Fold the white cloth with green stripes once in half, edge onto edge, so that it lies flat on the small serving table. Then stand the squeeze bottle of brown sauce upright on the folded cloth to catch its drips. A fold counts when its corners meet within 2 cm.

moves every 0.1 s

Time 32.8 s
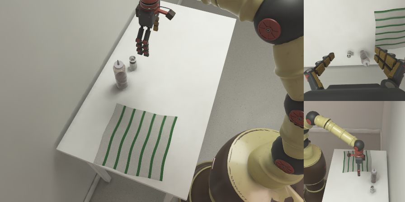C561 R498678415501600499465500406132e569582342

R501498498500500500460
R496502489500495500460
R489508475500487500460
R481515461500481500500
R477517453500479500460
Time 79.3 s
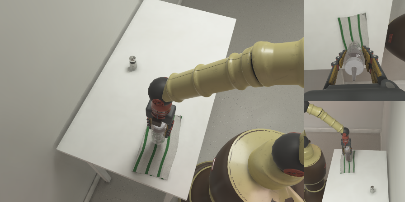C561 R508710334501600500594500465056e584573307

R502519501
R502525501
R501521501
R502515501
R503509501
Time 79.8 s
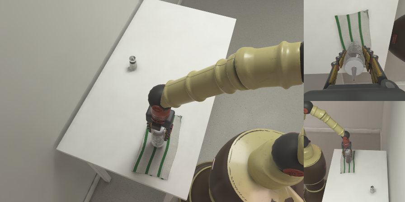C561 R508721334501600500594499465056e577576310

R503504501
hold
hold
R501499500
hold
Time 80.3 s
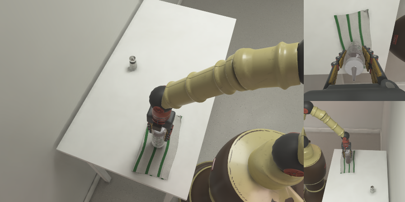C561 R509722334500600500594500465056e577576310

R501500500500500500524
hold
hold
hold
hold
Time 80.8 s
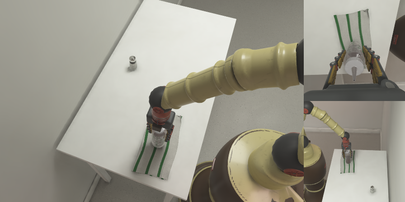C561 R508722334500600500594500465065e576577310

hold
hold
hold
R502491501500500500520
R501478501
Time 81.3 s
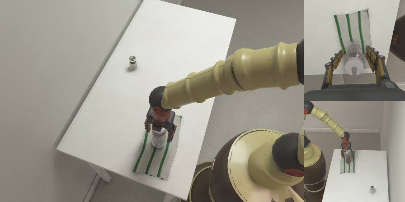C561 R509722334500600500594500465080e577576310

R501463501
R502454500
R502450500
R501449500
R501450501
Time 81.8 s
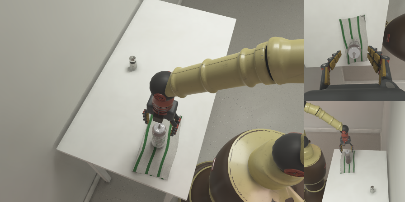C561 R509700334500600501594500465097e590570305

R500452501
R501457501
R501464500
R501475500
R501487500
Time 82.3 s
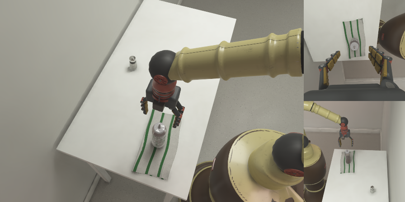C561 R508681334500600501594500465100e598567302

hold
hold
hold
hold
R502499501
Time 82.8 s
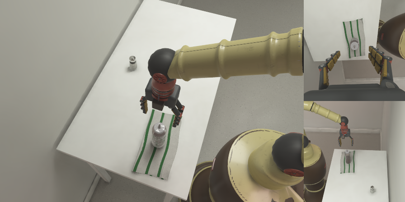C561 R508680334501600500594500465100e598567302

hold
R502499501
R502499501
hold
hold
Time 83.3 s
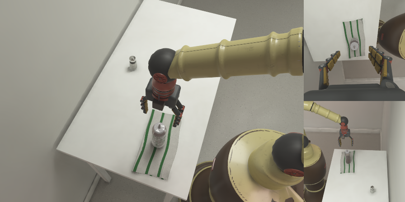C561 R509681334501600500594500465100e598567302

done
